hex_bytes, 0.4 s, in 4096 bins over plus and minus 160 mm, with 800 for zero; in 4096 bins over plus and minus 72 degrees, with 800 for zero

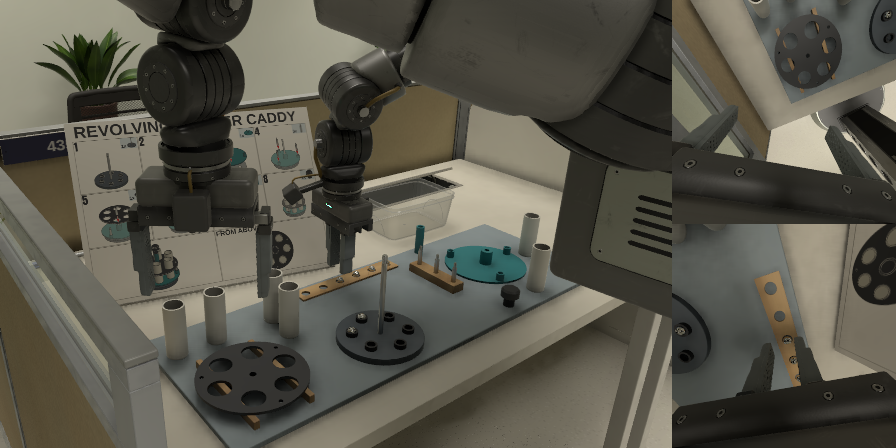R 18 465 926, 0 100 0, -56 0 83, 27. L -129 313 568, 0 100 0, 100 0 0, 110. Base. Camera 1268, 1 39 92, 100 -3 0

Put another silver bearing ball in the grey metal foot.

7D58238238018027F4C94800800800800800800000800800800
